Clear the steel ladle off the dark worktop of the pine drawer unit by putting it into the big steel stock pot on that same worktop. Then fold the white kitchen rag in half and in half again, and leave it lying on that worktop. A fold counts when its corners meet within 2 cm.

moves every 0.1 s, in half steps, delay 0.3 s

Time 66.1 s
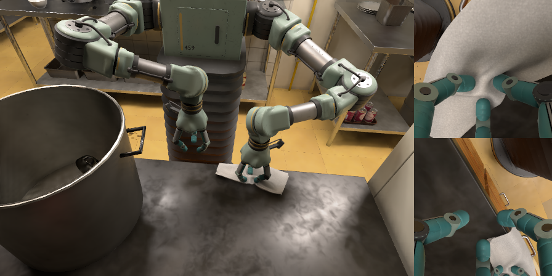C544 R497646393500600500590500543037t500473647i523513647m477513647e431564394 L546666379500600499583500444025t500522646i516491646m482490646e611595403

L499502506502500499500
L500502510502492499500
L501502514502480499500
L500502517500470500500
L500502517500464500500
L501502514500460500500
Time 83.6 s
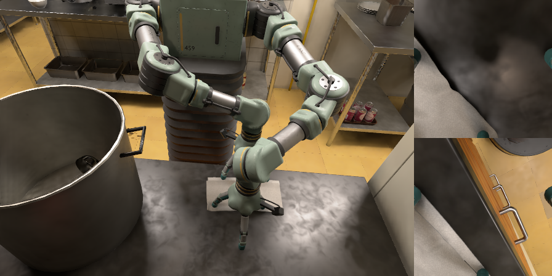C544 R542667388500600500588500547142t500418646i571541646m429541646e476582396 L534666341499600500499500400142t500582647i572459647m429459647e584590388

L500500510
L499500513i498500500
Rm501500500 L499500513m501500500
Rm501500500 L499500513
Rt500502501m501500501 L499500513
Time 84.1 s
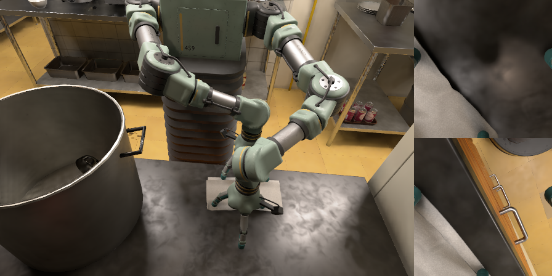C544 R542667388500600500588500547142t500418646i571541646m429541646e477582396 L534666342500600500499500400142t500582647i572459647m428459647e584590388

Lm501499500
hold
Li499499500
Rt500501501
hold
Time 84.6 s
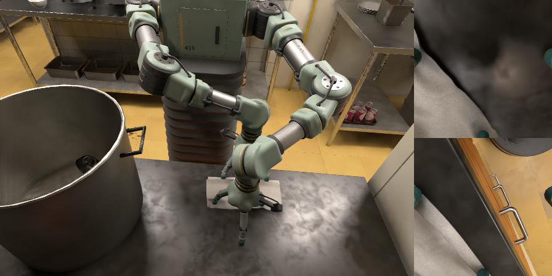C544 R542667388500600500588500547142t500418647i571541646m429541647e477582396 L534667344500600500499500400142t500582647i571460646m429459647e586590389

hold
L499500498
L498500494
L499500488
L499498486m500501500
Rt500501500 L500498483i499501501
L499500481
L497500482i499502501m501501501
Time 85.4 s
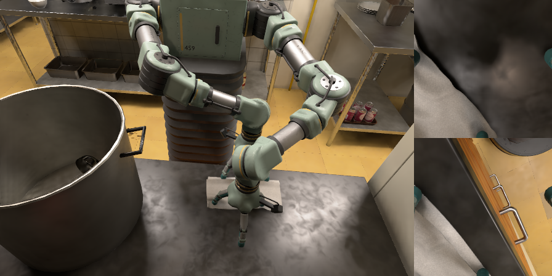C544 R542667388500600499588500547142t500418647i571541646m429541647e477582396 L534667343500600500499500400142t500582647i571458646m429458646e585590389

Rm501500500 L497498485i498503502m501502501
L498498487
R497502502503500500500t500501500 L499498488
Li497504502
hold
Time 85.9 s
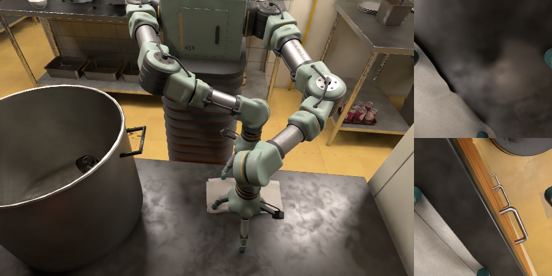C544 R542667388500600500588500547142t500418647i571541646m429541647e477582396 L534667339499600500499500400142t500582646i572457646m429458646e582590388

Rm501500500 Li497505501m501502501
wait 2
R497500502
Rm501500501 L498500501
L498498501m502502501
L498490501i498503502
R497492502 L498478501
R497476502 L498460501m501501500
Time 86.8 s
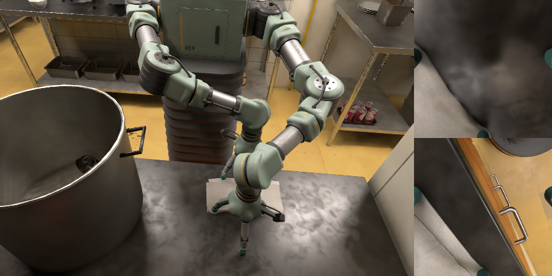C544 R542667388500600500588500547142t500418646i571541646m429541646e477582396 L534667337500600500499500400142t500582646i571459646m429459647e581590387

R497464502 L500456503i501498499m499499499
R498470504t500499500 L498466504
R498484504 Li502497499
Rm499500500 L498494504
hold
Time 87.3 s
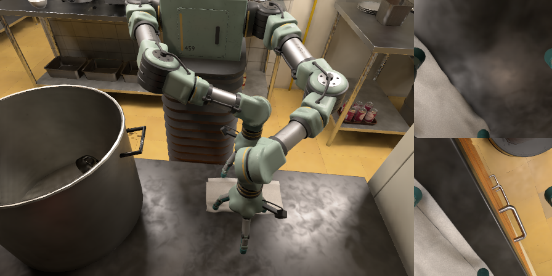C544 R542663388500600501588500547142t500419647i571541646m430541647e476580396 L534661337499600500499500400142t500582647i569461648m430460647e582587387

hold
R492492499t500507500i494496500m506496500 L520490510499512498500t500493500i494503500m506503500
R483488497t500512500i489494500m511494500 L542482517499524498500t500487500i489506500m511506500
R475482493t500511500i490494500 L564474523500534500500t500488500m510506500
R471480491t500509500i490494500m508495499 L571470527500540500500t500491500i492505499m510506500
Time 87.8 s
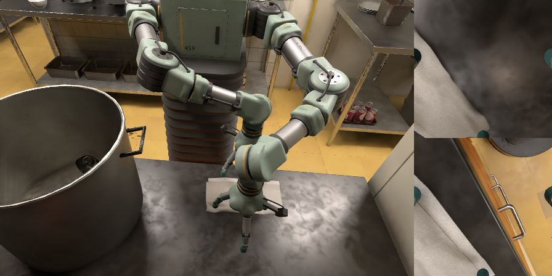C544 R542662388500600501588500547142t500418647i570541646m429541647e476579396 L534660337499600500498500400142t500581647i571459647m429460646e582586387

R466480487t500506500i490494500m509495500 L574472531500542500500t500495500i491505499m510506500
R461482486t500505500i490494500m509495500 L571474533500544500500t500496500i491505500m510506500
R458484486t500505500i490494500m510494500 L562478542502544499500t500495500i490506500m510506500
R458486486t500507500i490494500m509495500 L552484551502544499500t500493500i490506500m510506500
R461490486500498500500t500508500i490494500m510494500 L537492565502544499500t500492500i490506500m510506500
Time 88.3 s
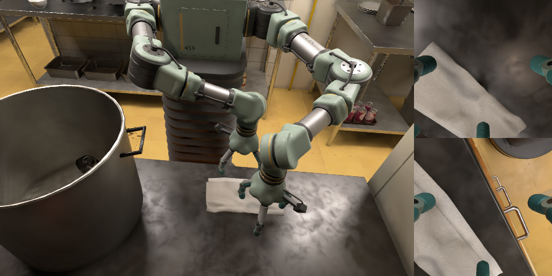C544 R536659385500600501588500547112t500434647i554531647m445532647e471576394 L549655342500600499471499404111t500565647i555468647m446469647e595581392

R463494487t500509500i490494500m510494500 L525498576500544500500t500492500i490506500m510506500
R465498489t500508500i490494500m510494500 L518504583500544500500t500492500i490506500m511506500
R467500489t500508500i489494500m510494500 L514506588500544500500t500492500i490506500m511506500
R471502491t500508500i489494500m511494500 L511510591502542499500t500492500i490506500m511506500
R475502493t500511500i489494500m511494500 L509512592502540499500t500489500i489506500m511506500
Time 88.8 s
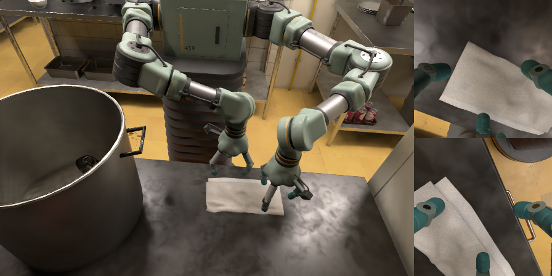C544 R528657382500600501588500548081t500445647i539522647m459523647e463574393 L559653355500600499440499420081t500555647i540477647m461478647e610577399

R478504494t500512500i495497500m510494500 L509516577502536499500t500488500i490506500m505503500
R482502496t500512500i495497500m505497500 L505516558500532500500t500488500i495503500m505502500
R485502496t500513500m504498500 L502514538500524500500t500487500i496502500
R488500497t500504499i494497498m506497498 L500512524501518502500t500496499i495503498m506503498
R492500499t500512495i483491492m517490492 Lt500488496i483510493m517510493
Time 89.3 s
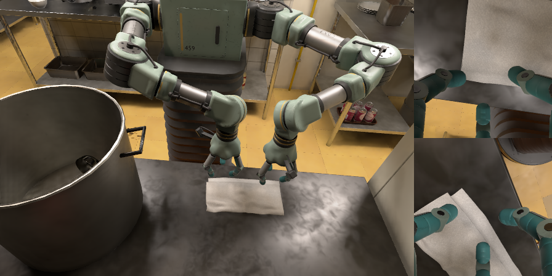C544 R522658379500600501588500548049t500461647i525515647m474515647e458574392 L561656374500600500418500443049t500539647i525485647m475486647e619577407

Rt500504499i497498499m504498499 Lt500497499i498501499m502502499
Rt500511497i491495496m509495496 Lt500490497i492505496m508505496
Rt500499502i510505504m491505504 Lt500501502i509495504m491495504
Li507496503
R498500504 L497500502m492495503
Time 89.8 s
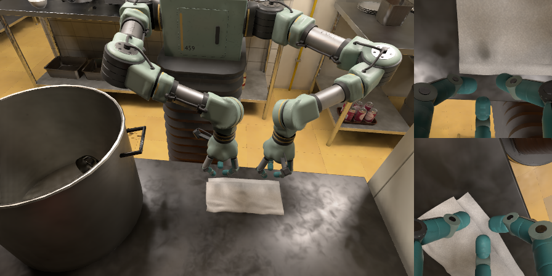C544 R520659378500600501588500548024t500475645i515509643m485509643e456574392 L562659377499600500412499452025t500526645i516491644m485491644e621578409

R498510504499496498500t500498501i504502501 L496512505499502498500
R497524507499490498500 L496524505500504497500
R496530505497488500500 L495530506500504497500
R496526505498490501500 L496526505
R498514504 L496514505499502498500
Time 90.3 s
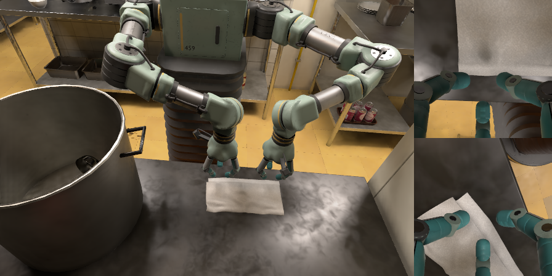C544 R520660378500600501587499549036t500474646i523513646m478513647e456575392 L561660378499600500412499452036t500526647i522487646m478487646e621579409

hold
hold
hold
R498504501 L498502501
R497510500 L498508501
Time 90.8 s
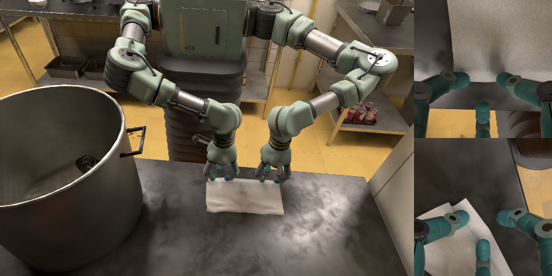C544 R520664379500600500584500554037t500474646i523513646m477513647e457578392 L561665378501600500411501454036t500526647i522487646m477487646e620581408

R497512500 L498512501
R498510501 L498510501
hold
hold
Rt500504500i497498500m503498500 Lt500497500i497502500m503502500
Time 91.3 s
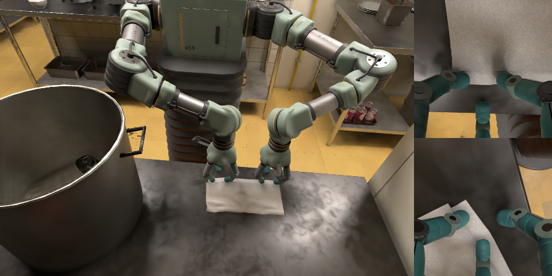C544 R520666379500600500584500554037t500474646i523513646m477513647e457579392 L561666378501600500411501454036t500526646i522487646m477487646e619582407

R500502500i496498500m504498500 L497502502t500496500i496502500m504502500
R502502499t500505500i496498500m504498500 L494504502t500496500i496502500m504502500
R504504499t500504500i496498500m504498500 L493504500t500496500i496502500m504503500
R503502500t500504500i496498500m504497500 L493502500t500496500i497503500m504503500
R504502502t500504500i496498500 L493502500t500496500i497503500m504503500
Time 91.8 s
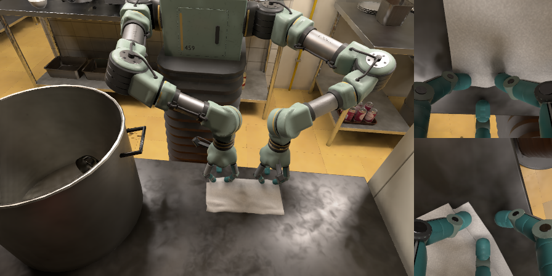C544 R521666378500600500584500554031t500477646i521512646m480512646e457579392 L561666378500600499411500454030t500523646i520488646m480488646e619583407

R506502501t500504500i496498500m503497500 L493504500t500496500i497502500m504502500
R506504501t500504500i496498500m504497500 L493504500t500496500i497502500m504502500
R504502499i496498500 L494504502t500497501i497502501m504502500
R504502499t500503501i496498500m503498501 L494504502t500497501i497502501m504503500
R504504499t500503501i496498500m503498501 L493504500t500497500i497502500m504503500
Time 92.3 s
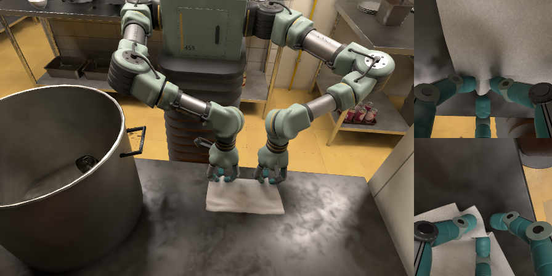C544 R522667378500600500584500554018t500484646i515509646m485509646e459580392 L559666377500600499411500454017t500517646i515491646m486491646e618583406

R506504501t500503500i496498500m504498500 L491504501t500496500i496503500m504503500
R506504501t500504500i496497500m504498500 L491504501t500496500m504503500
R506504501t500504500i496497500m504498500 L491504501t500497501i497502501m504502500
R504502499t500504500i495497500m504498500 L493504500t500496501i497502501m504503500
R503504500t500499500i494498500m504497500 Lt500496500i500501500m505504499
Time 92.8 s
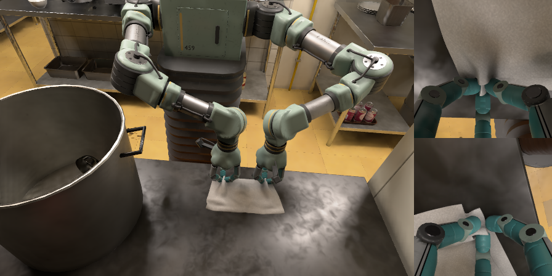C544 R523666377500600500584500554007t500489646i510506647m490506646e460580392 L558666376501600499411500454005t500511646i509494646m492495646e617583405

Ri493498499m505497500 Lt500494499m501502499
Rt500507497i491497495m508496496 L497506502t500497499i497503499m503504498
Rt500519490i477489483m521489484 Lt500487492i483511489m517512488
Rt500529481i466483469m532482470 Lt500477484i470519476m529519475
Rt500531478i463481464m535480465 Lt500470477i463523465m536523463
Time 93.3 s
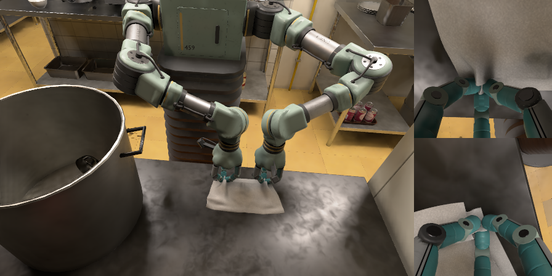C544 R524666377500600500584500554004t500488647i509502648m492503648e461580393 L557666376501600499411500454003t500507647i510493647m493494648e616583404

Ri464481465m535480466 Li464522466m536523465
Lt500471478m535522465
hold
hold
hold
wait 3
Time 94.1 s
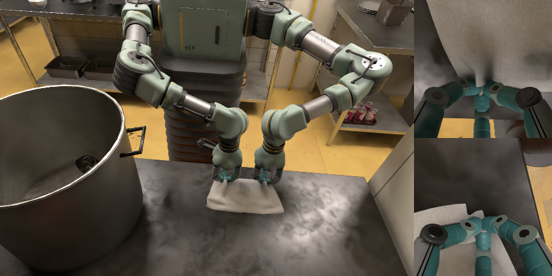C544 R524666377500600500584500554000t500491646i507502646m494504646e461580393 L557666376501600499411500454001t500507646i508494646m494495647e616583404

hold
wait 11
R498484494499500498500 L499484496500500500500
R497462485497500500500 L499462486497500500500
R497432472494500499500 L497432472496500501500
R495412466493500500500 L495410466493500500500
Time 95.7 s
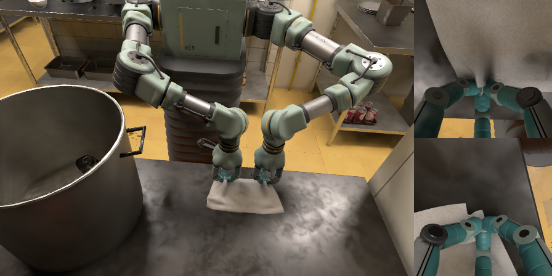C544 R524666377500600500584500554000t500491646i507502646m494504646e461580393 L556666376500600499411500454000t500507647i508494646m495496646e616583404

R493402463493500500500 L494400460493500500500
R492400459493500500500 L493398456493500500500
R493400456493500500500 L493400453493500500500
R495402452488500501500 L494402450490500500500
R494404450486500501500 L494404447486500501500
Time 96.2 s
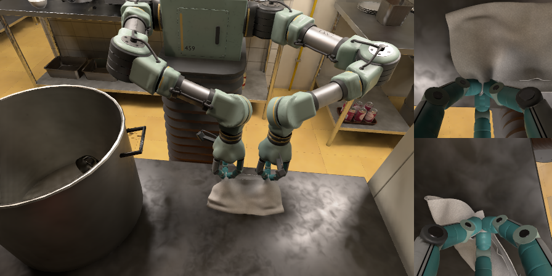C544 R524650369500600495584502554000t500491646i507502646m494504646e460570392 L556650368500600495411498454000t500508647i508494646m495496646e616575404

R494406450482500503500 L493406446481500501500
R493408446480500502500 L494408443478500501500
R495410445480500502500 L491410440478500501500
R492414437478500501500 L492416434478500501500m534521466
R491422430477500502500 L492424427478500501500
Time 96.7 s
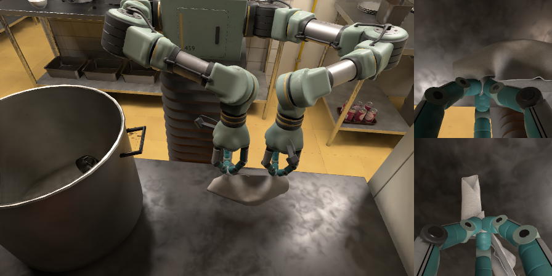C544 R523629357499599486584509553000t500491646i507502646m494504646e460556394 L555629356499599485411492455000t500508647i508494646m495496646e614564403

R490432421477500502500 L490434418478500501500
R491444415477500502500i465482466 L490444411477500502500
R489456409477500502500 L489456407477500502500
R491470408478500501500 L491468405477500502500
R490480414481500501500 L490478414481500501500
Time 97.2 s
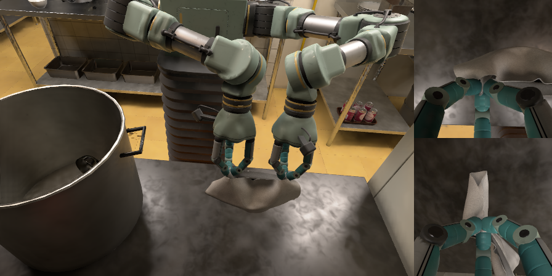C544 R522612340498595469584518551000t500491646i507502646m494504646e463547397 L554612339498595470411485456000t500508647i508495646m495496646e610556402

R489488427484500502500 L491488425484500502500
R490492445487500502500 L494492443486500501500
R493496463488500501500 L495494459
R496496481 L496494478
L495496494497500500500
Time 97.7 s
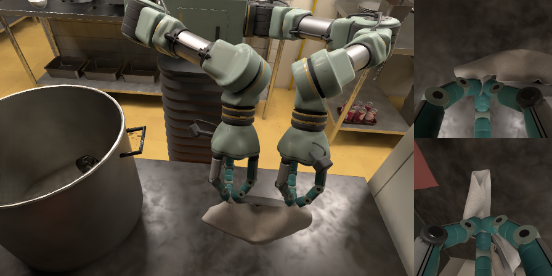C544 R520606320497590457584526548000t500491646i506502646m494504646e472551398 L552607318497590456412477459000t500508647i508495647m495496646e602556397

L497496502497500500500
hold
hold
hold
hold
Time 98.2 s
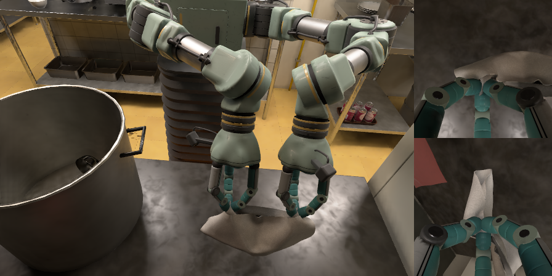C544 R520606316496588453584528547000t500491646i506502646m494504646e476554398 L552606314497588453412476460000t500508647i508495647m495496646e599557395

R496498508
hold
hold
hold
hold
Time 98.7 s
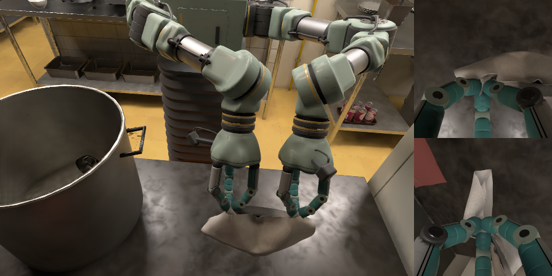C544 R520606316496588453584528547000t500491646i506502646m494504646e476554398 L552606314497588453412476460000t500508647i508495647m495496646e599557395

hold
hold
hold
hold
hold
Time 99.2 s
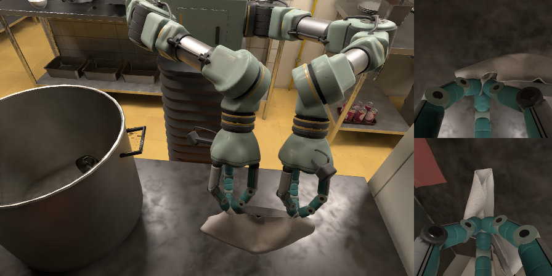C544 R520606316496588453584528547000t500491646i506502646m494504646e475554398 L552606314497588453412476460000t500508647i508495647m495496646e599557395

hold
R499496526509500499500 L498498521509500499500
R500496544519500499500 L500498542519500499500
R501496566529500496500 L502496565530500498500
R501498580536500496500 L504496578538500498500
R503498589542500497500 L505494585542500497500
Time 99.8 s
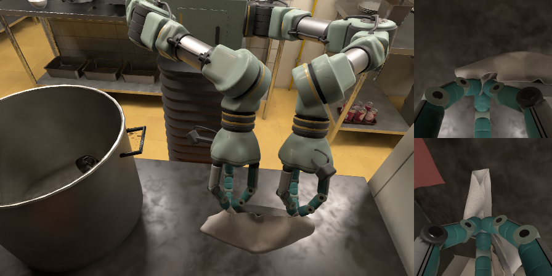C544 R520606318497590456584527548000t500491646i506502646m494504646e475553398 L552606315497590456412477459000t500508647i508495647m495496646e599557395

R503498589544500496500 L503496586544500496500
R505498590544500496500 L505498585544500496500
R503500589544500496500 L506500587544500496500
R503500589545500497500 L506498587544500496500
R504500591545500497500 L504498588544500496500
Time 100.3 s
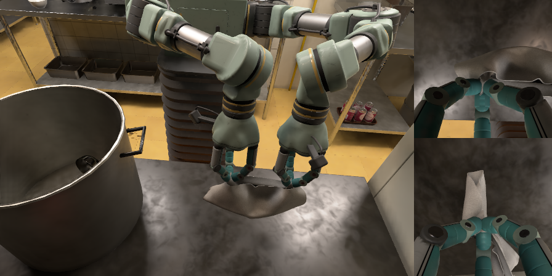C544 R522607336499599483584510553000t500491646i506502646m494505646e474550399 L553606333499599484411492455000t500508647i508495647m495496646e600551397

R504500591544500496500 L504498588544500496500
R502500592544500496500 L506500587544500496500
R501502590544500496500 L506500587544500496500
R503502589544500496500 L505500585544500496500
R502502585542500497500 L505500583542500497500
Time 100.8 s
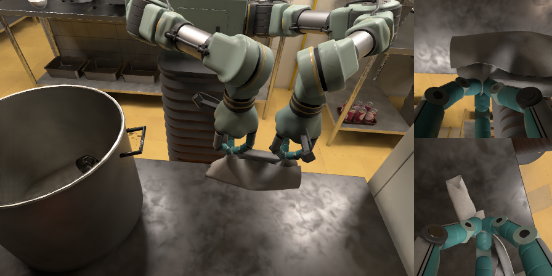C544 R523607356502599517584489553000t500491646i506502646m494505646e475550399 L555607353502599517411509455000t500508647i508495646m495496646e599548398

R503500579538500498500 L503500576539500496500
R501500570533500498500 L503500566532500497500
R500500559528500497500 L503500555528500497500
R498500546520500498500 L502500543520500498500
R499500536514500499500 L499498533516500498500
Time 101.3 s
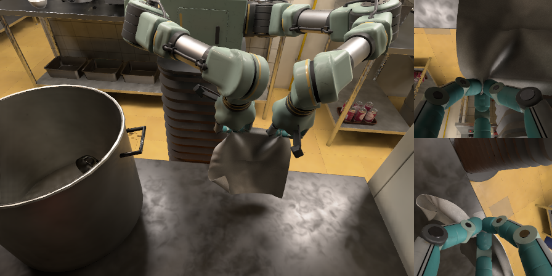C544 R525607374504588547584471547000t500491646i506502646m494505646e472553397 L557607372504588547412525461000t500508647i508495646m495496646e599548398

R498500524510500500500 L498498521
hold
R497498507
hold
hold
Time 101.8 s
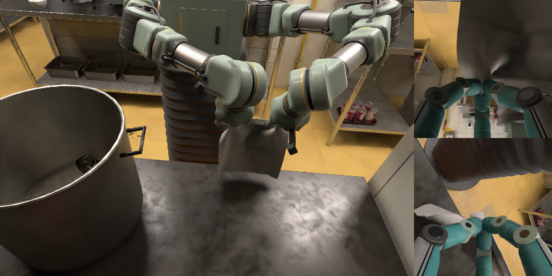C544 R525607382505581558583465542000t500491646i506502646m494505646e470555396 L557607380505581558412531465000t500508647i508494646m495496646e600548398

hold
hold
hold
L496498505
hold
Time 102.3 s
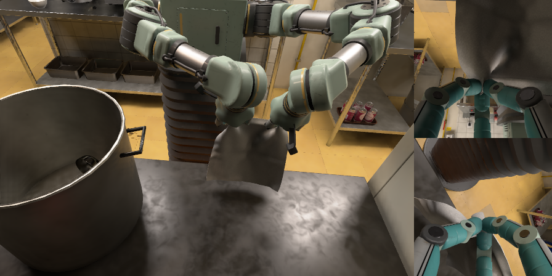C544 R525607382505581559583464542000t500491646i506502646m494505646e470556396 L557607380505581558412531464000t500508647i508494646m495496646e600549398

hold
hold
hold
hold
hold
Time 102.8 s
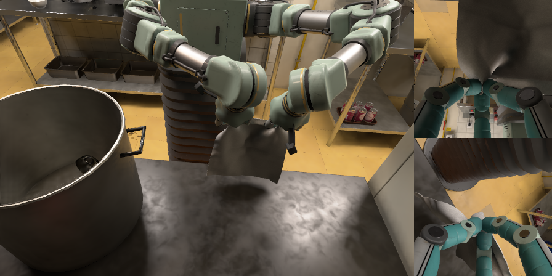C544 R525607382505581559583464542000t500491646i506502646m494505646e470556396 L557608380505581558412531464000t500507647i508495646m495496646e600549398

hold
hold
hold
hold
hold
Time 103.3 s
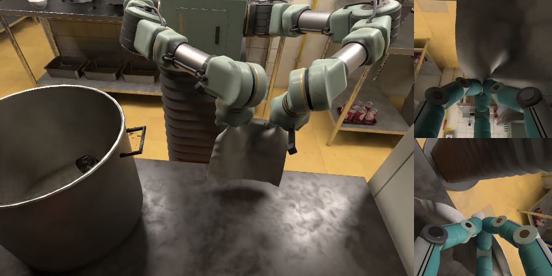C544 R525607382505581559583464542000t500491646i506502646m494505646e470556396 L557608380505581558412531464000t500507647i508495646m495496646e600549398

hold
hold
hold
hold
hold
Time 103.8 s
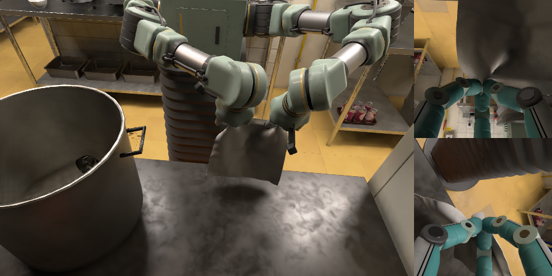C544 R525607382505581559583464542000t500491646i506502646m494505646e470556396 L557608380505581558412531464000t500507647i508495646m495496646e600549398

hold
hold
hold
hold
hold
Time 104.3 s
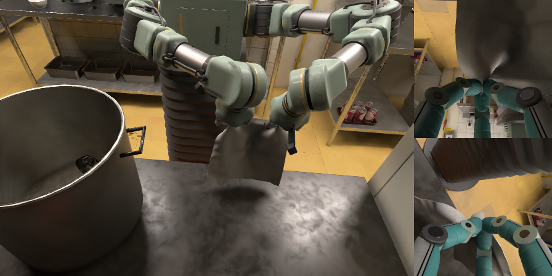C544 R525607382505581559583464542000t500491646i506502646m494505646e470556396 L557608380505581558412531464000t500507647i508495646m495496646e600549398

hold
hold
hold
hold
hold
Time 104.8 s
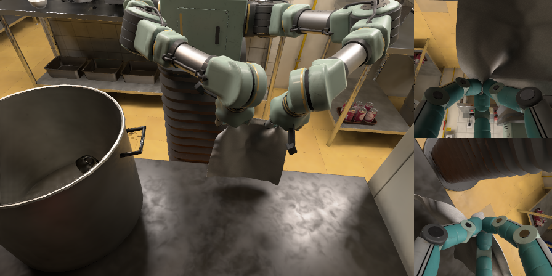C544 R525607382505581559583464542000t500491646i506502646m494505646e470556396 L557608380505581558412531464000t500507647i508495646m495496646e600549398

hold
hold
hold
hold
hold
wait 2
